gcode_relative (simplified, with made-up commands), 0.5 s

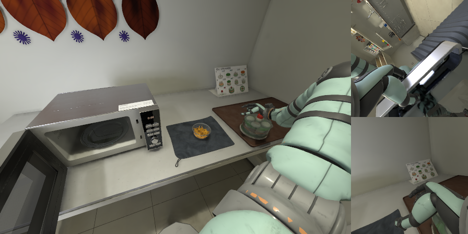R 271 -722 1196, 79 32 -52, 43 -90 11, 38, tips 13 5 105, 13 74 105, 5 37 62. L 278 289 1159, -6 -100 -7, 100 -6 1, 25, tips 13 -21 104, 17 -58 105, 3 -58 105. Base. Head -38 36. Camera 63 -55 1568, 63 -50 -59, -62 -79 0

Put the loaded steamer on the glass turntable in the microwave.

T1 G91 G1 X-44.3 Y-50.0 Z-23.7 A8.0 B-9.1 C-8.9 S37.6
T2 G91 G1 X0.0 Y0.0 Z0.0 A0.0 B0.0 C0.0 S24.4
